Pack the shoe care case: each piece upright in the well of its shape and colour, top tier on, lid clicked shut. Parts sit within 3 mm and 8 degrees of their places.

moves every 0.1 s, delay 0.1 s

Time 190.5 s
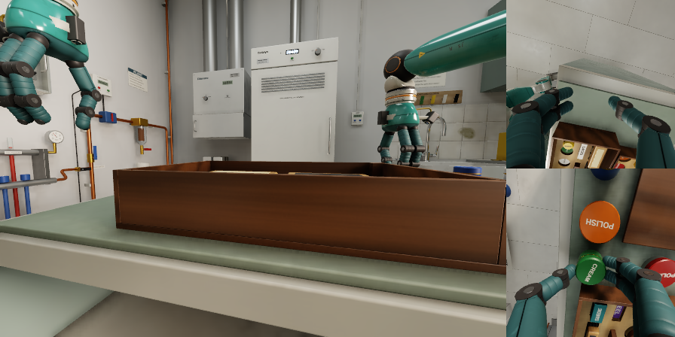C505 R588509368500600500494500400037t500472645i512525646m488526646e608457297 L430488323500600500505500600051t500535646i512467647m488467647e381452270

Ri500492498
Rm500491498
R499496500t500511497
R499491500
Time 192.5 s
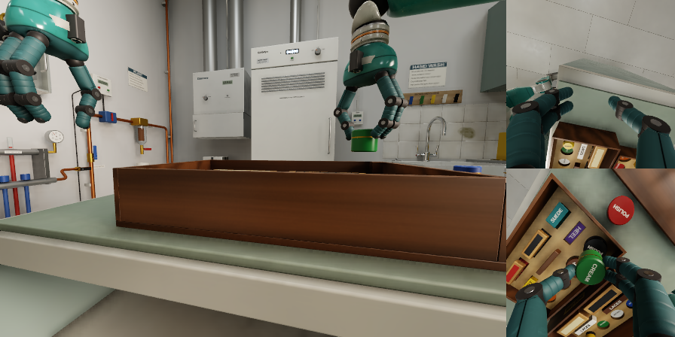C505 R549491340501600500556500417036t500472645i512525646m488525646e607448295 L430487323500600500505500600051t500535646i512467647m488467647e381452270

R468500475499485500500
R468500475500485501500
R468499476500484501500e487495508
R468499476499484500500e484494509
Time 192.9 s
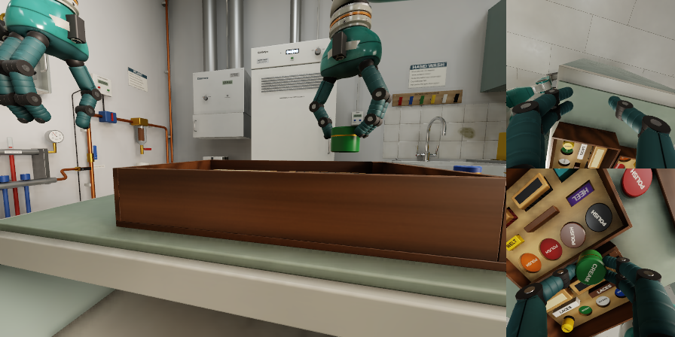C505 R535491329500600500574500433036t500472645i512525646m488525646e602447299 L430487323500600500505500600051t500535646i512467647m488467647e381452270

R467500476499484500500e481496511
R468501476500485500500e480498511
R468499475500485500500e479496510
R469499474499484500500
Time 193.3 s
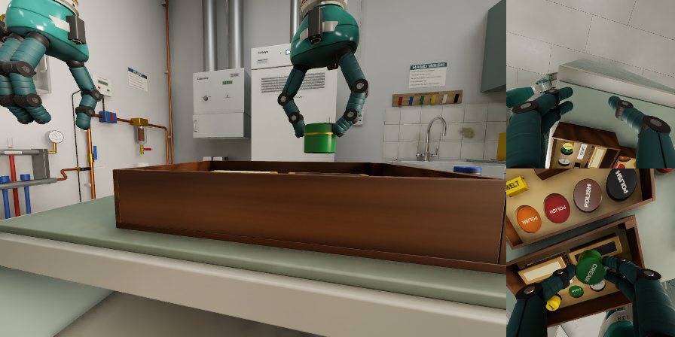C505 R521491318501600500588499452036t500472645i512525646m488525646e593445304 L430488323500600500505500600051t500535646i512467647m488467647e382452270

R468498474499484501500
R467500475500484501500
R467501476500484500500
R469502478500485500500
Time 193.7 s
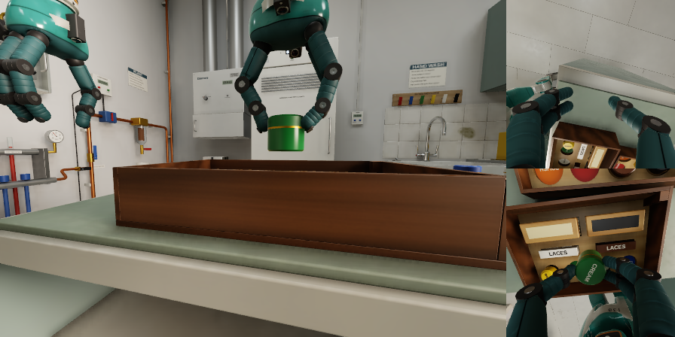C505 R506491307501600500597499476036t500472645i512525646m488525646e580444309 L430487323500600500505500600051t500535646i512467647m488467647e382452270

R475511482499488500500
R482520486499491500500
R490525492500495501500e492509505
R497523498
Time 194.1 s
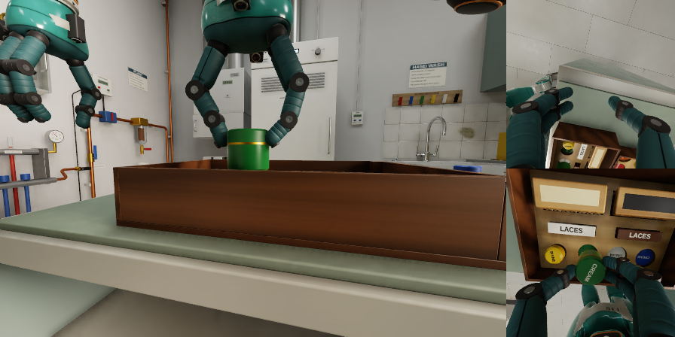C505 R498498301501600500599499490036t500472645i512525646m488525646e571446312 L430487323500600500505500600051t500535646i512467647m488467647e382452270

R500517500
R500511500
hold
hold
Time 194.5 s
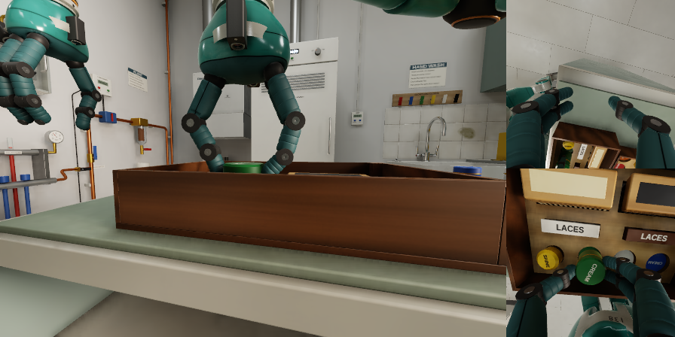C505 R498504301500600500599500490036t500472645i512524646m488525646e571449312 L430488323500600500505500600051t500535646i512467647m488467647e381452270

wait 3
R500500500
hold
hold
R500501500
R500502500
R499502500
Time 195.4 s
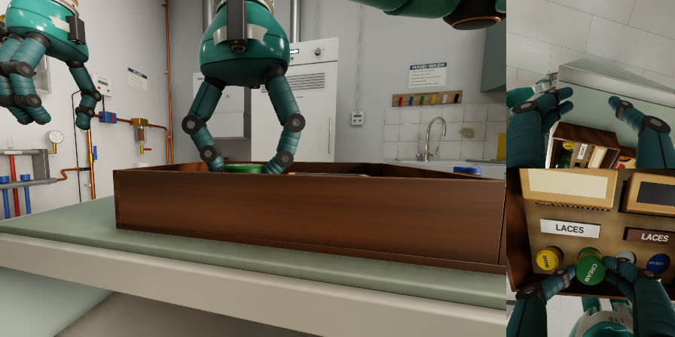C505 R498505301500600500599500490036t500472645i512524646m488525646e571450312 L430488323500600500505500600051t500535646i512467647m488467647e381452270

R499502500
R500503500
R500503500
R500503500
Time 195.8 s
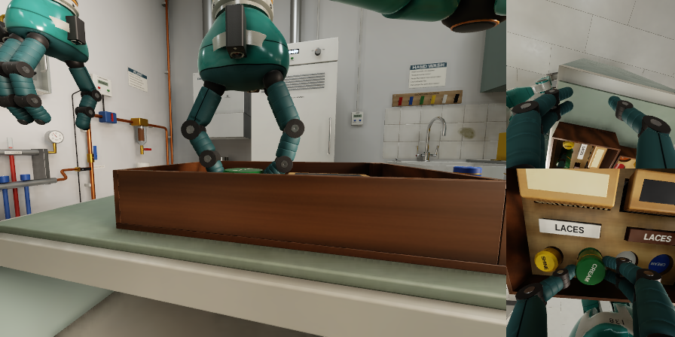C505 R498506301500600500599500490036t500472645i512524646m488525646e571451313 L430488323500600500505500600051t500535646i512467647m488467647e381452270

hold
R500502499
R500503499
R500503500
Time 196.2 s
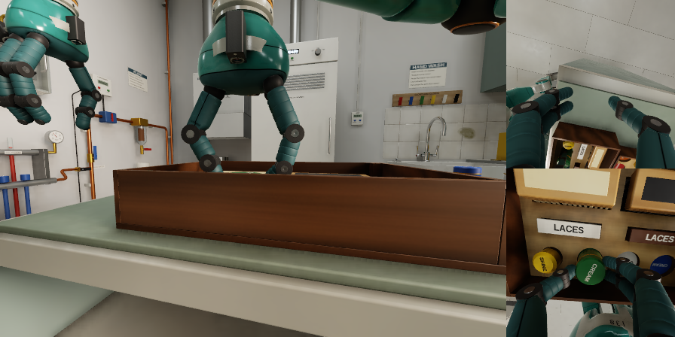C505 R498507301500600500599500490036t500472645i512524646m488525646e571451313 L430488323500600500505500600051t500535646i512467647m488467647e381452270

R500502500
R499502500
hold
R500500500
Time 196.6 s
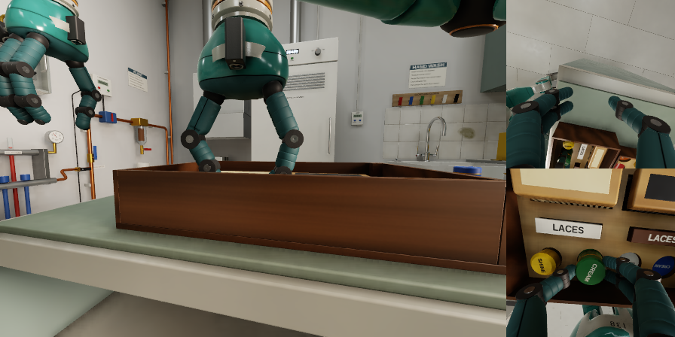C505 R497508301500600500599500490036t500472645i512525646m488525646e571452313 L430488323500600500505500600051t500535646i512467647m488467647e381452270

hold
hold
Rt500506499i500496499m500495499
Rt500501500i500499500m500499500
Rt500499500i500501500m500501500
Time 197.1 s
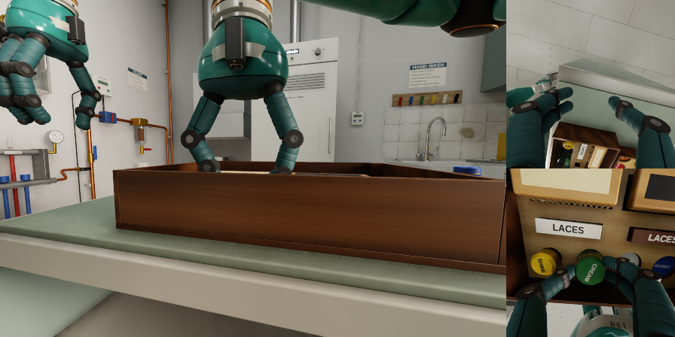C505 R497508301500600500599500490037t500471646i512525646m488526647e571452313 L430488323500600500505500600051t500535646i512467647m488467647e381452270

Rt500498500i500503500m500503500
Rt500497500i500504500m500504500
Rt500497500
Ri500503500m500503500
Rt500499500i500503500
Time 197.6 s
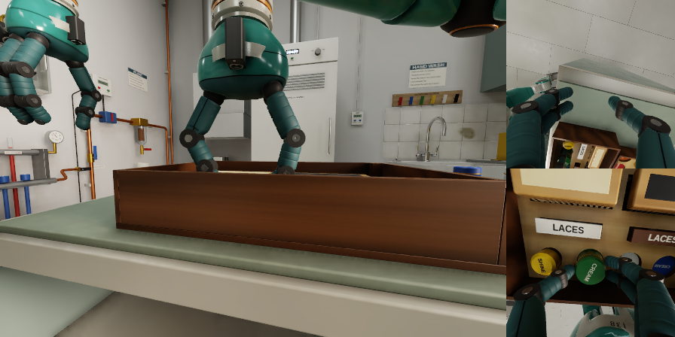C505 R497508301500600500599500490046t500467646i512529647m488530647e571452313 L430488323500600500505500600051t500535646i512467647m488467647e381452270

hold
Rm500501500
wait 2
R500496500
R500491499
R500484499
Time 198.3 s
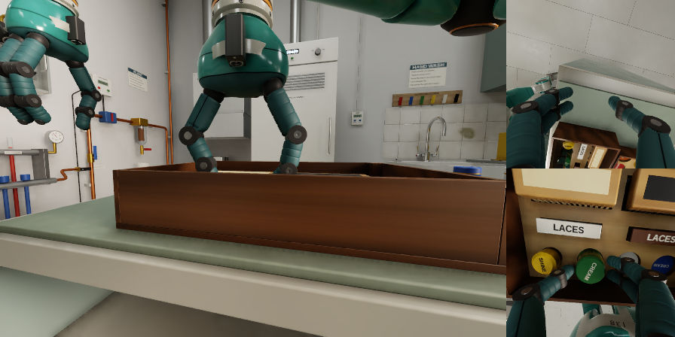C505 R497506301500600500599500490047t500467646i512531647m488531647e571451313 L430488323500600500505500600051t500535646i512467647m488467647e381452270

R502478501t500496500i500504500m500504500
R512475504
R523477507
R532486510i500502500
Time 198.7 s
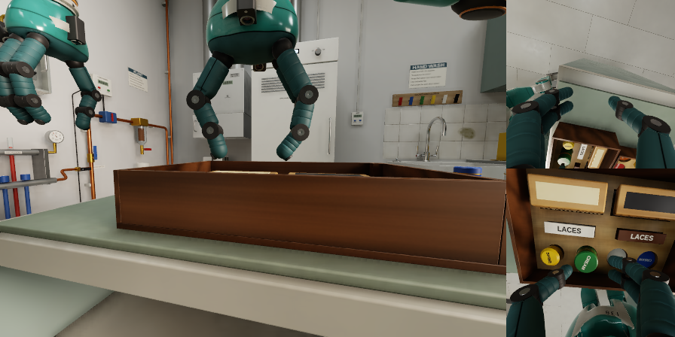C505 R503496302500600500599500490054t500464645i512534646m488534647e577447310 L430488323500600500505500600051t500535646i512467647m488467647e382452270

R536495513e536499488
R538500513
R539500513
R539500513500499500500
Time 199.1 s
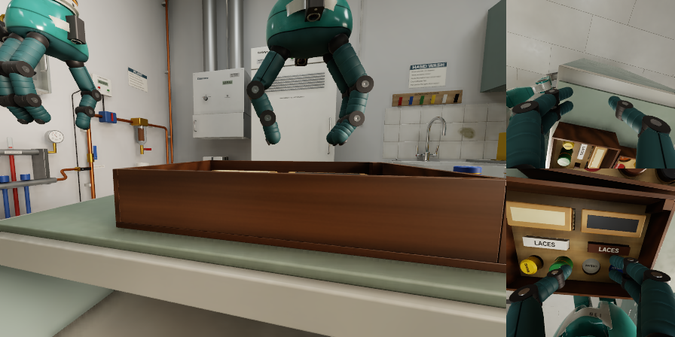C505 R519495308500600500599500490055t500463645i512535646m488535647e593447304 L430487323500600500505500600051t500535646i512467647m488467647e381452270

R539499514
R539499514
R538500514500500499500
R538501514e526501478
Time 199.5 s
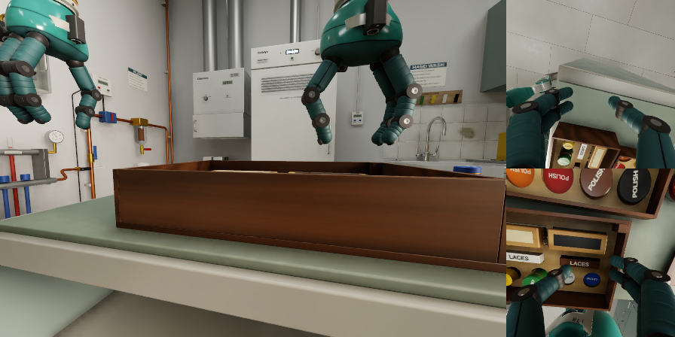C505 R536494314500600500600500491055t500463645i512535646m488535647e608450296 L430487323500600500505500600051t500535646i512467647m488467647e381452270

R538501515e525500477
R539500515500499500500e523501477
R539500515
R539501514
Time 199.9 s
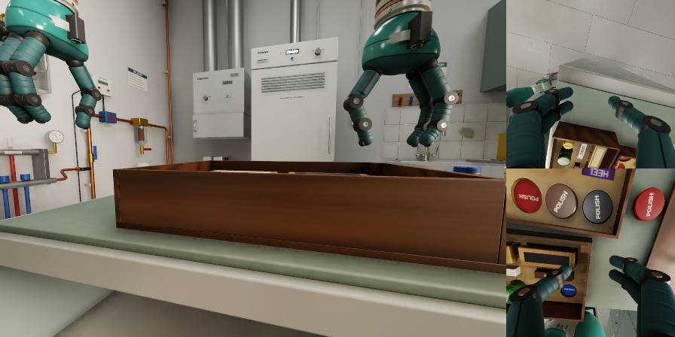C505 R554495321500600499600500492055t500463645i512535646m488535647e618450285 L430487323500600500505500600051t500535646i512467647m488467647e381452270

R538501514
R538500514
R538499513
R538499513501499500500
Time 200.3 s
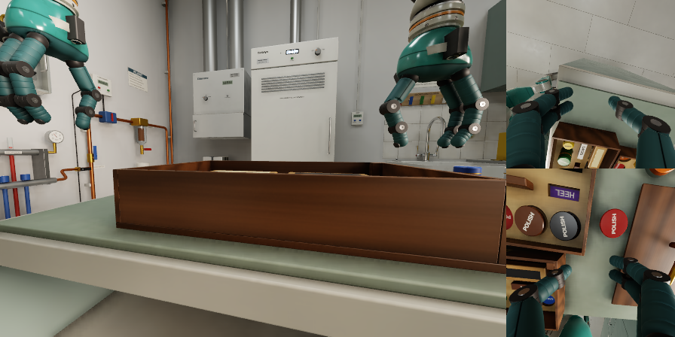C505 R569495326500600499600500492055t500463645i512535646m488535647e623451279 L430487323500600500505500600051t500535646i512467647m488467647e381452270

R538500514
R538500514
R539499514500500499500
R540500514
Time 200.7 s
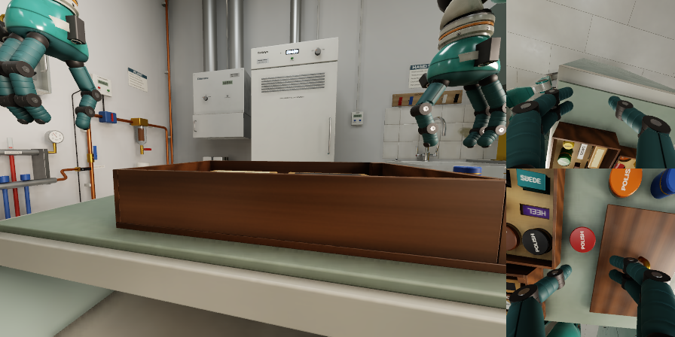C505 R588495333500600500600500493055t500463645i512535646m488535647e627451271 L430487323500600500505500600051t500535646i512467647m488467647e381452270

R540500514
R540500514
R539499514500499500500
R539500514
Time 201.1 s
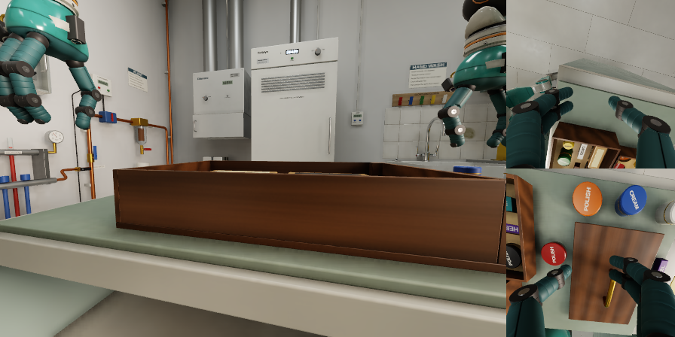C505 R606494339499600499600501493055t500463645i512535646m488535647e628452270 L430487323500600500505500600051t500535646i512467647m488467647e381452270

R539501514
R539501514
R539500514501499499500e496499508
R539499514
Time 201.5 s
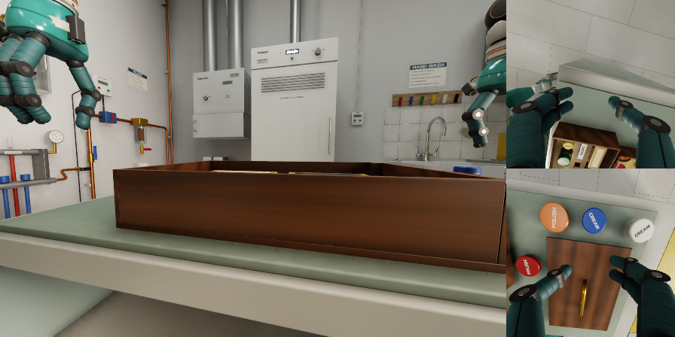C505 R623495345499600499600501494055t500463645i512535646m488535647e627453272 L430487323500600500505500600051t500535646i512467647m488467647e381452270

R538499515
R536502514
R534504512
R525511508
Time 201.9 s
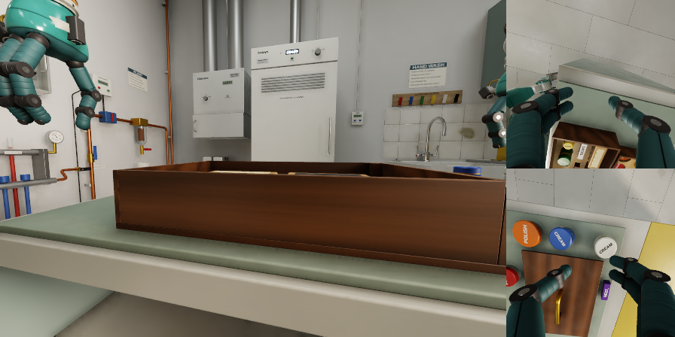C505 R640495351499600500600501494055t500463645i512535646m488535647e623454280 L430488323500600500505500600051t500535646i512467647m488467647e381452270

R514517504
R506516502
R502512501
hold
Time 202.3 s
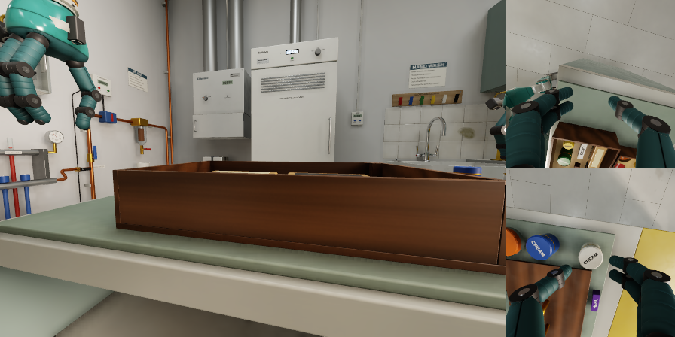C505 R644502352500600500600500495055t500463645i512535646m488535647e623457281 L430488323500600500505500600051t500535646i512467647m488467647e381452270

hold
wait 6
R500501501
R500503501
R500505501
